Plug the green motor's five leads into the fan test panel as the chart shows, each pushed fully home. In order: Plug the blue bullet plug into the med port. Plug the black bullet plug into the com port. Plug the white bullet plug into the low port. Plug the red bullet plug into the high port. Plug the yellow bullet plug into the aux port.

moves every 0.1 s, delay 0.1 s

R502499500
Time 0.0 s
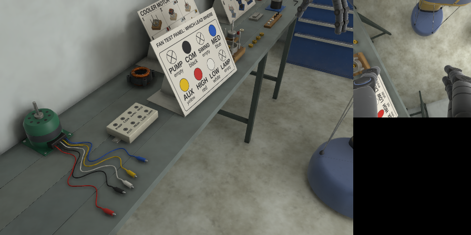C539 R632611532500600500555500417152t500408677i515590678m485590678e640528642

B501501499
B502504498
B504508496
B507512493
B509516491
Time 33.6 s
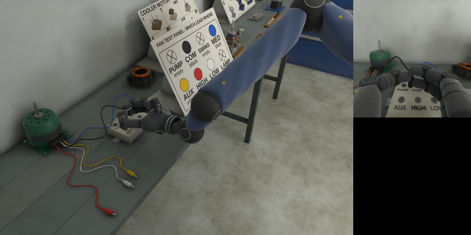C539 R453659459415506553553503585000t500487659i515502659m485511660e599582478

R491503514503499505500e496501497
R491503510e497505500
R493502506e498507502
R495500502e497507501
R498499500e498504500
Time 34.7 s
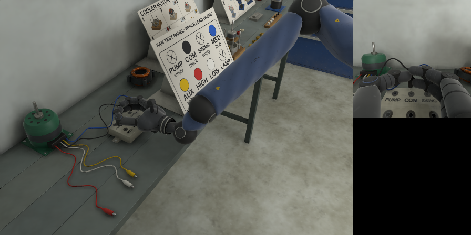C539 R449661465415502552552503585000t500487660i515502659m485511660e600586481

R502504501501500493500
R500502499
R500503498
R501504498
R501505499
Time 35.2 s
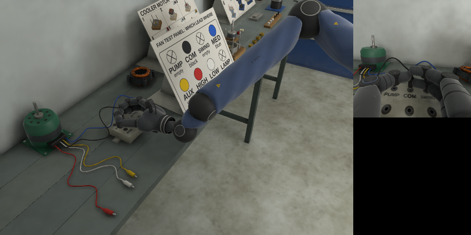C539 R449664465415507553553497585000t500487660i515502659m485511660e601590483

R501507499
R501509499
R501510499
R501509499
hold
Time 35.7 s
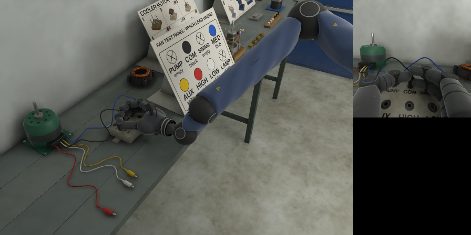C539 R449666465415507553553498585000t500487660i515502659m485511660e600591483

R501502499
R501499499
R501498499
hold
hold
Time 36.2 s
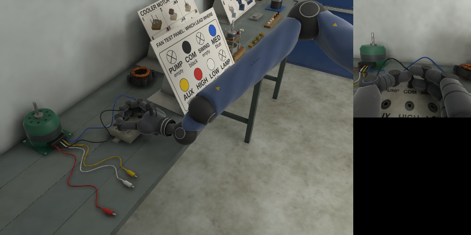C539 R449666465415508552552498585000t500487660i515502659m485511660e600591483

Rt500511492i500495496m500491495
Rt500503496i500505499m500498497
Rt500494499i500515501m500507499
Rt500490501i500518502m500510500
Rt500490501m500510501
Rt500495500m500505501
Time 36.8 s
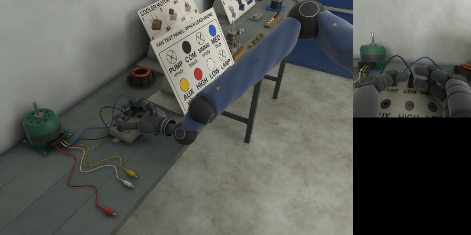C539 R449666465415507552552498585018t500479660i515518660m485519660e600591483

hold
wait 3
R504498497
R509497492
R513496485
R514495480499500498500
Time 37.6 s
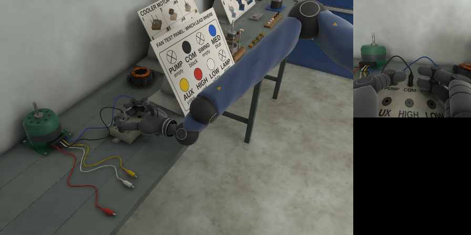C539 R452666463415508552552498585021t500477659i515521661m485521660e602591484

R512494477497500495500
R509494477494501491500e502532511
R507494478491501488500e496534507
R506493478490501486500e489524498
R506493477489502485500e483505487
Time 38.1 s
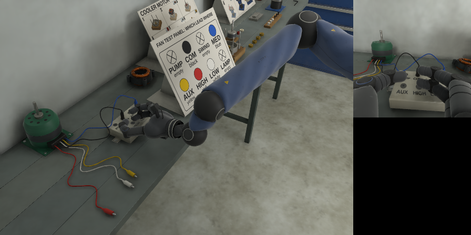C539 R457664452418525551552499585021t500477659i515521661m485521660e602604488

R505494475489502484500e479491480
R503495473489502484500e479487478
R502496472489502484500e480478475
R502496472489502483500e482466471
R502495471489502483500e484461469
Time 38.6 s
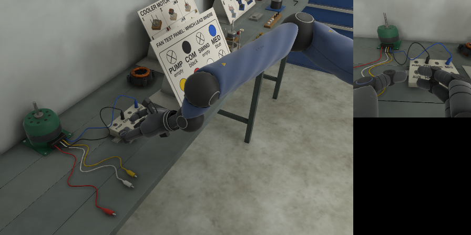C539 R460664439430556544553500584021t500477659i515521661m485521660e593594476

R502496472489502484500e486461468
R500497472489501484500e486464466
R499498473489501483500e486468465
R499499473488501483500e486473465
R499499473488501484500e486476464
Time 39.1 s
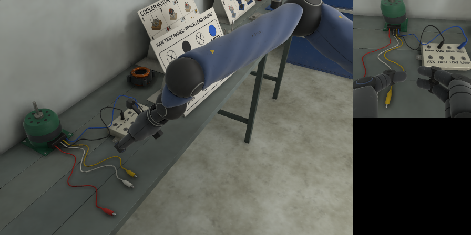C539 R460664424452582532556500583021t500477659i515521661m485521660e586574458

R499500475489501484500e484481462
R497501476489501484500e481490462
R496504476489501484500e479497460
R496505478489501485500e477503459
R497505479489501485500e475509459
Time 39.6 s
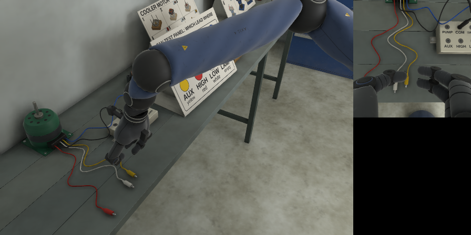C539 R460667411479597514557500582021t500477659i515521661m485521660e577568437

R498506480490501486500e475512458
R498507481492500489500e478513461
R499508483495500493500e482514471
R499509487498500497500
R500508490499500499500
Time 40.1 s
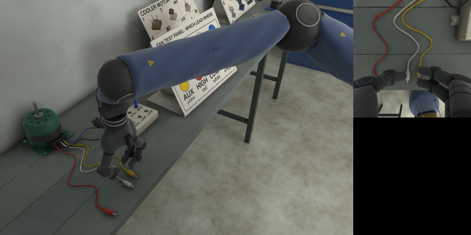C539 R459671401499600501558500581021t500477659i515521661m485521660e568572422

R501505493
R501502495
hold
hold
hold
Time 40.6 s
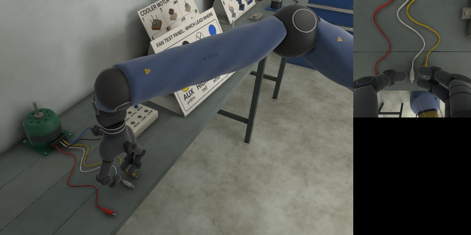C539 R459673398499600500558501581021t500477659i515521661m485521660e568573421

R502501497
R503503495500499500500
R503506494
R502508496501499500500
R501509498
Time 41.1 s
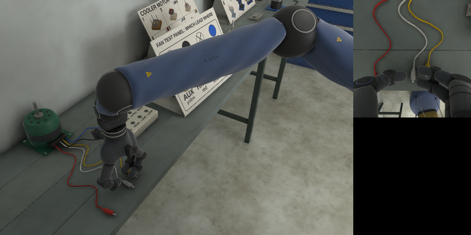C539 R459676397499600500557500582021t500477659i515521661m485521660e567574422

R501508498
R500505497
R499503496
R497502493
R495502491
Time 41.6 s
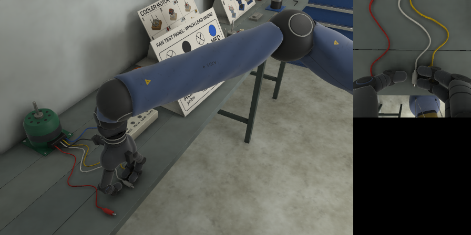C539 R458680395499600500557500582021t500477659i515521661m485521660e566576421

R494502490
R495501491500501500500
R499500501500508500500
R503499509500514500500
R503499509500511500500
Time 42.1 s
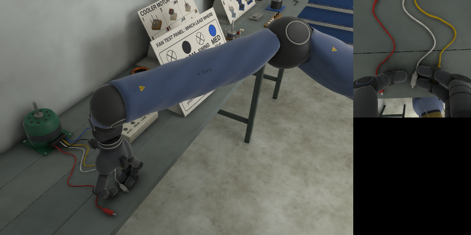C539 R457681395500600500566500575021t500477659i515521660m485521660e565579419

R502499502
hold
hold
hold
hold
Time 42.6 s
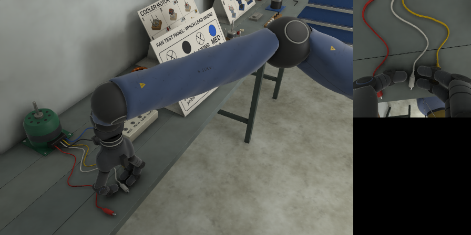C539 R457681395500600500568500573021t500477659i515521660m485521660e565579420

hold
hold
R501499499500503500500
R502500499500506500500e500501498
R502501499
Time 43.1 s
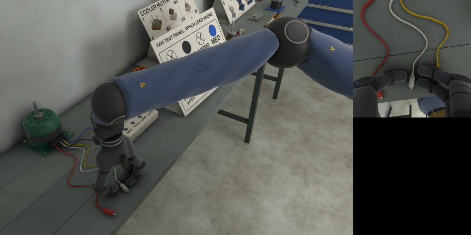C539 R457681396500600500571500570021t500477659i515521660m485521660e565579420

R502500499e499500496
R501501499e499501496
hold
hold
Rt500505500i500496500m500496500
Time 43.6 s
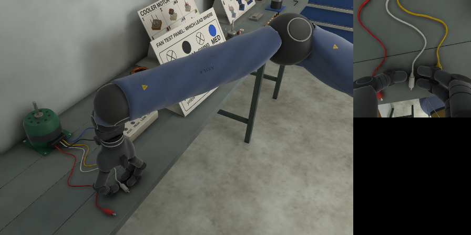C539 R457681395500600500572500569021t500477659i515521660m485521660e565577419

Rt500506500i500495500m500495500
Ri500495500m500495500
Rt500504500i500495500m500495500
R501499499i500495500m500495500
Rt500503500i500495500m500495500
